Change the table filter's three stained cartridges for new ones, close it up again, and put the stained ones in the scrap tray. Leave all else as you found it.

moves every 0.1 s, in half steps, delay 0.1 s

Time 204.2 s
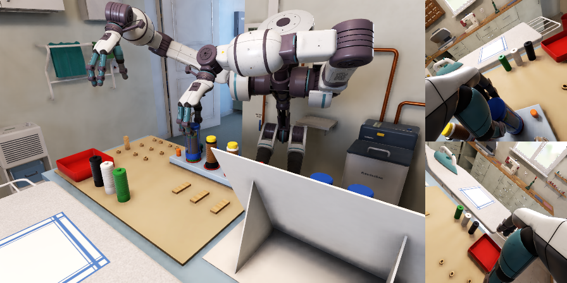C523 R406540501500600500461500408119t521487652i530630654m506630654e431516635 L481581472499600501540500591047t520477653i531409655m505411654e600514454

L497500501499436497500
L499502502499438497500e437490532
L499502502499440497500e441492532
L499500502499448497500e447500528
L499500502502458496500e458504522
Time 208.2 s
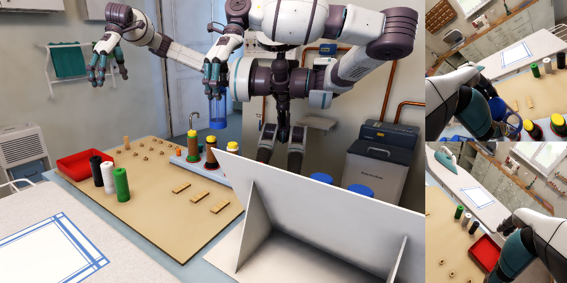C523 R406540501500600500462500408119t521487652i530630654m506630654e431517634 L506544451500600500543500590047t521477653i530408655m506411655e629507452

L567502444501510498500e576528489
L566502441501510498500e575528492
L565500443500510500500e575528497
L567500444500510500500e574528499
L569504444500510500500e574532501
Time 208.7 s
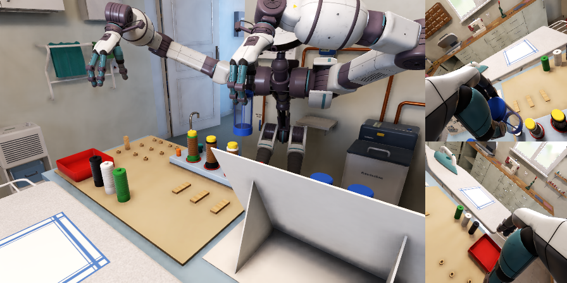C523 R406540501500600500462500408119t521487652i530630654m506630654e431517635 L525545435500600500552500585047t521477653i530408655m506411655e650514450

L570502443500512500500e573532502
L571506441500512500500e569532505
L566506446500510500500e564528508
L560514456503508499500e555530508
L547522466500508500500e545528506
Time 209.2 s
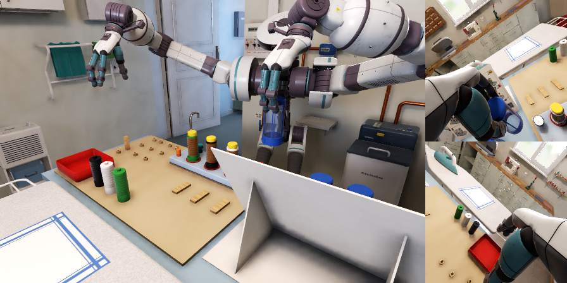C523 R406540501500600500462500408119t521487652i530630654m506630654e431517635 L543546420500600500561500579047t521477653i530408655m506411655e669523451

L536534472500506500500e537528505
L526538480
L519548486
L508554492
L501564498
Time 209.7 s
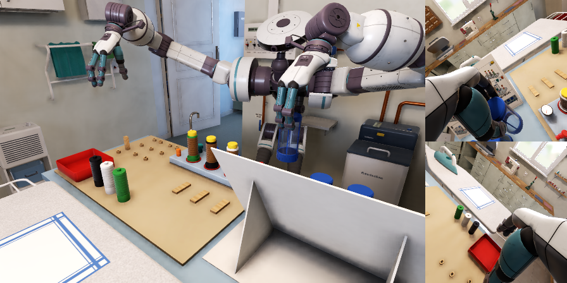C523 R406540501500600500462500408119t521487652i530630654m506630654e431517635 L551557413500600500564500577047t521477653i530408655m506411655e678530452

L500566500e512526498
L502566501e513526499
L501564503e510528498
L498562504e507522499
L497560503
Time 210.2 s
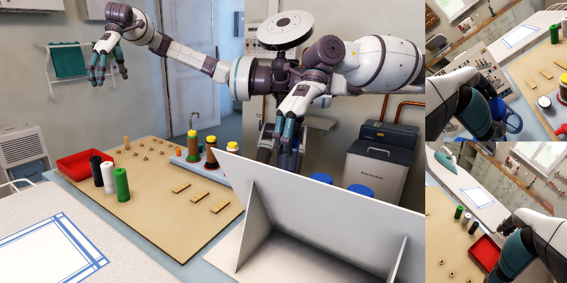C523 R406540501500600500462500408119t521487652i530630654m506630654e431517635 L551575414500600500564500577047t521477653i530408655m506411655e681538451

L497558503
L498548499
L501542498
L501530498
L501522498
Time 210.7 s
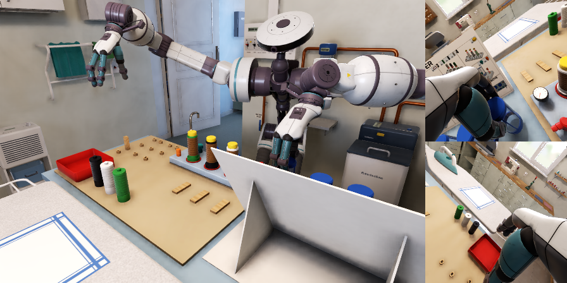C523 R406540501500600500462500408119t521487652i530630654m506630654e431517634 L551589414500600500564500577047t521477653i530408655m506411655e682545450

L501518498
L501518498e502502501
L500514500
L500510500
L500506500
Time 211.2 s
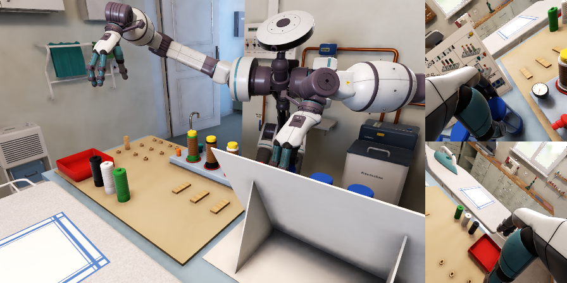C523 R406540501500600500462500408119t521487652i530630654m506630654e431517634 L551594413500600500564500577047t521477653i530408655m506411655e682546450

hold
L498504499500502500500
hold
L501504498500500500500
Lt502483497i499511498m501505498
L500506500t501494500i500504500m500502500
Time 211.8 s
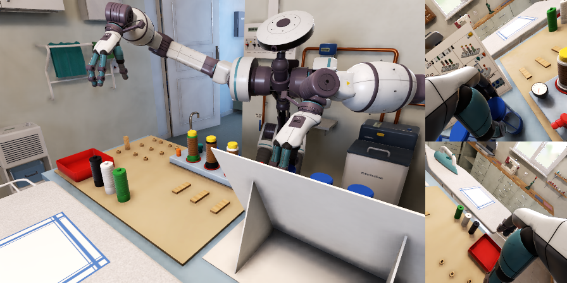C523 R406540501500600500462500408119t521487652i530630654m506630654e431517634 L551594413500600500564500577047t521477653i530408655m506411655e683547450

Lt500501500i500499500m500499500
hold
Li500499500m500499500
Lt500500499i500499500m500499500
Lt500502500i500497500m500497500
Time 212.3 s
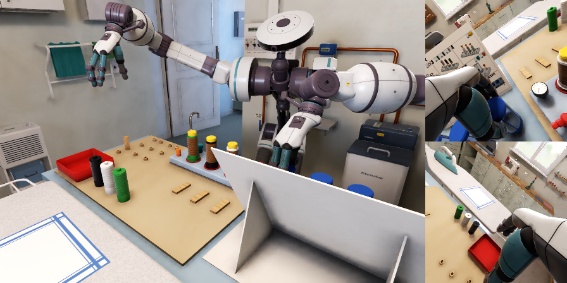C523 R406540501500600500462500408119t521487652i530630654m506630654e431517634 L551594413500600500564500577051t521479653i530406655m506410655e683547450

Lt500506500i500493500m500491500
Lt500509500i500491500m500489500
Lt500507500m500491500
Lt500503500i500497500
hold
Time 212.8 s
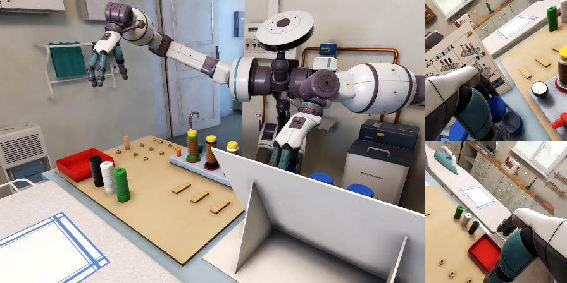C523 R406540501500600500462500408119t521487652i530630654m506630654e431517634 L551595413500600500564500577069t521487653i530397655m506399655e683547450

L500498500
L500492500
L501484498
L503472499
L502460501
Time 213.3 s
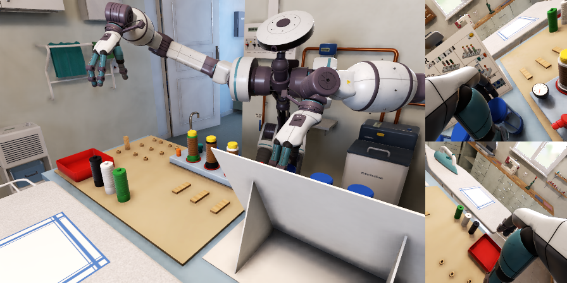C523 R406540501500600500462500408119t521487652i530630654m506630654e431517634 L551592413500600500564500577071t521488653i530397655m506397655e683547450

Re500498500 L501448503e497472503
L498440504
L491440507
L483450510t501497500i500501500m500502500
L470462520500504500500t501493500i500505500m500505500
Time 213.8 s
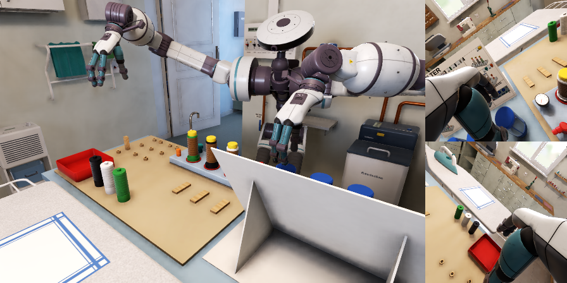C523 R406540501500600500462500408119t521487652i530630654m506630654e431517635 L550577414500600500564500577071t521488653i530397655m506397655e681541451

L458474532500510500500i500508500m500509500e469478491
Re500500500 L447484543501512498500t500495500i500505500m500505500e459480489
L441492551500512500500t500496500i500505500m500505500e455484488
L439498552500510500500i500505500m500503500
L436488549500510500500t500497500
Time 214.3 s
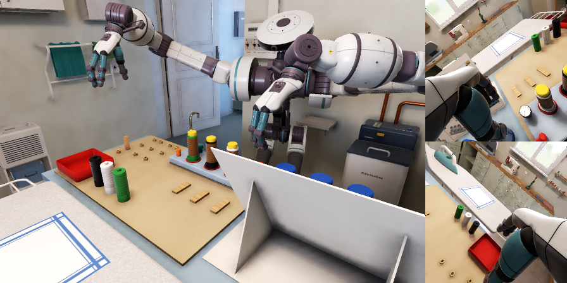C523 R406540501500600500462500408119t521487652i530630654m506630654e431517635 L537572425500600500571500571054t522480653i530405655m506406655e672536448

L436494549500512500500t500499500
L438496550500512500500t500492499i500505499m500503499e446486490
L441500547500510500500t500498500i499500500m500501500e449488492
L447504543500510500500i500499500m500499500e456494492
L463510532502508501500m500499500e467498495
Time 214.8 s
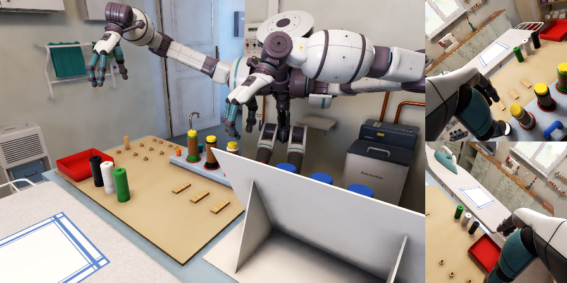C523 R406540501500600500462500408119t521487652i530630654m506630654e431517634 L520571438501600500577500563045t522475653i530409655m506409654e656532445

L476514520501506503500m500499500
L486520512
L492524508
L496528505
L498530504
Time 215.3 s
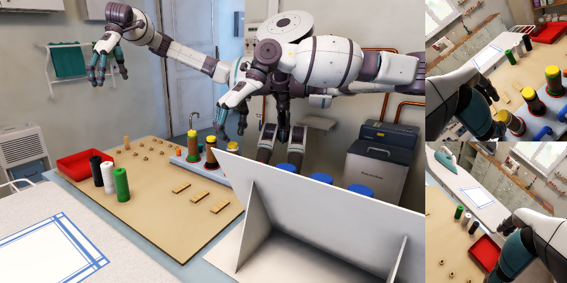C523 R406540501500600500462500408119t521487652i530630654m506630654e431517635 L515576443500600500580500560048t522476653i530408655m506408654e651534443

L499530502
L500532500
L500528500
L501520498
L501510498
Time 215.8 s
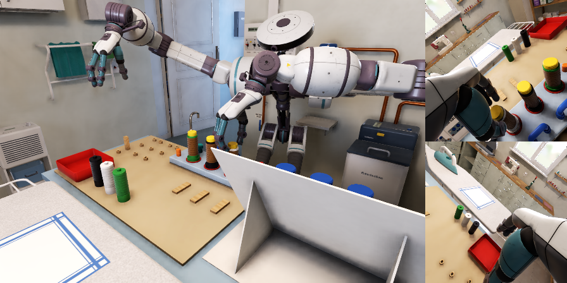C523 R406540501500600500462500408119t521487652i530630654m506630654e431517635 L515584443500600500580500560048t522476653i530408655m506408654e651538442

hold
hold
hold
L501496503t500497500i500504500m500503500e501488503
L502494505i500502500m500501500e501488503
L503496503t500490499i500506499m500503499
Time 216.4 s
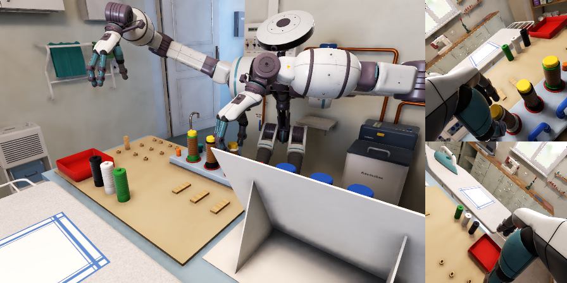C523 R406540501500600500462500408119t521487652i530630654m506630654e431517635 L515585443500600500580500560047t522475653i530409655m506408654e651538442

Lt500499500i500502500m500502500
Lt500498500i500502500m500501500
L500500500t500491499i500507499m500504500
Lt500501500i499500500m500502500
Lt500497500i500503500
